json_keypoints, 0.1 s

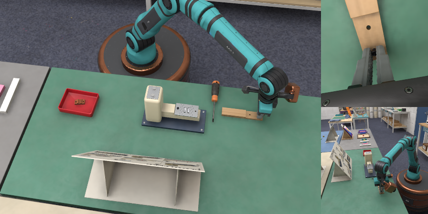R 670 626 21, 0 0 -100, -100 1 0, 8. Camera 1518 351 1295, -54 -9 -83, -14 99 -2
{"arm": {"points": [670.1, 626.1, 141.5, 683.9, 625.4, 21.4, 655.8, 625.8, 21.5]}}

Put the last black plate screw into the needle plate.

{"arm": {"points": [670.0, 626.4, 149.6, 683.4, 625.8, 29.6, 656.4, 626.2, 29.7]}}
